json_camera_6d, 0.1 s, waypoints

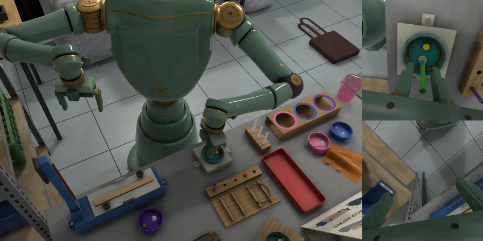R -330 -46 1086, -1 62 78, 100 4 -2, 110. L 108 99 1179, -1 62 78, 36 73 -58, 30. Base. Camera 1058, 1 -62 -78
{"right": {"position": [-0.330, -0.046, 1.086], "rotation": [0.041, -0.781, 0.624, 0.999, 0.039, -0.016], "gripper": 0.110}, "left": {"position": [0.108, 0.099, 1.179], "rotation": [0.931, -0.278, 0.237, 0.364, 0.730, -0.578], "gripper": 0.030}, "base": [0.000, 0.000, 0.000]}

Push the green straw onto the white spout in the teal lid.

{"right": {"position": [-0.330, -0.046, 1.086], "rotation": [0.041, -0.780, 0.624, 0.999, 0.039, -0.016], "gripper": 0.110}, "left": {"position": [0.107, 0.052, 1.123], "rotation": [0.931, -0.282, 0.232, 0.365, 0.732, -0.575], "gripper": 0.030}, "base": [0.000, 0.000, 0.000]}
